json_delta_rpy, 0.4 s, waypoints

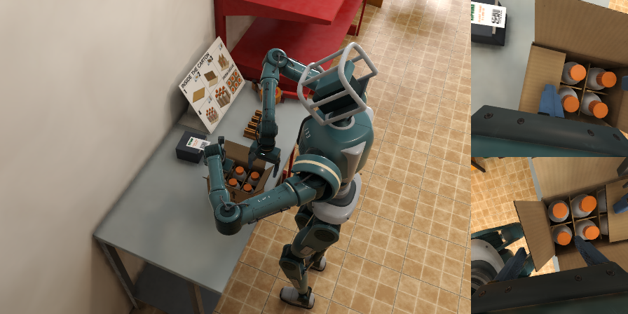R 265 106 1077, 0 14 -99, 100 -3 0, 94. L 423 143 1037, 0 -34 -94, -100 4 -1, 0. Base. Camera -48 1089 2432, 25 -58 -78, -92 -39 -1

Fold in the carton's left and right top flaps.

{"right": {"position": {"x": -0.2, "y": 0.1, "z": 0.1}}, "left": {"position": {"x": -0.9, "y": 1.1, "z": 4.2}, "rotation": {"roll": 0.1, "pitch": 0.3, "yaw": -0.1}}, "base": {"forward": 0.0, "left": 0.2, "turn_left": 0.0}}
